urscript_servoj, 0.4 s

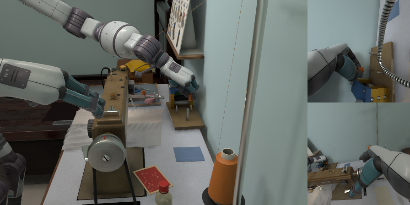R joints 11 32 32 112 71 -84 21, 552 -452 306, 12 70 -71, 98 -18 0, 119, tips 21 -14 152, 30 130 154, 6 130 155. L joints 59 26 -65 77 14 -47 11, 863 87 93, 43 35 -83, -74 66 -10, 3, tips 21 -41 153, 24 -72 155, 9 -56 79. Torso joints 556. Base. Camera 751 -984 547, -3 91 -41, 100 3 -2
servoj([0.1925, 0.5499, 0.5577, 1.9520, 1.2418, -1.4709, 0.3698]) # right
rq_move(0) # right
set_thumb([0.021, -0.014, 0.152]) # right
set_index([0.030, 0.130, 0.154]) # right
set_middle([0.006, 0.130, 0.155]) # right
servoj([1.0325, 0.4464, -1.1417, 1.3504, 0.2386, -0.8238, 0.1893]) # left
rq_move(248) # left
set_thumb([0.021, -0.041, 0.153]) # left
set_index([0.024, -0.072, 0.155]) # left
set_middle([0.009, -0.056, 0.079]) # left
set_torso([0.556])
set_base([0.000, 0.000, 0.0000])

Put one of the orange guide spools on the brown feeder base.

set_thumb([0.021, -0.013, 0.152]) # right
servoj([1.0005, 0.3988, -1.0884, 1.3049, 0.1673, -0.8784, 0.3071]) # left
rq_move(255) # left
set_thumb([0.024, -0.056, 0.149]) # left
set_index([0.026, -0.058, 0.150]) # left
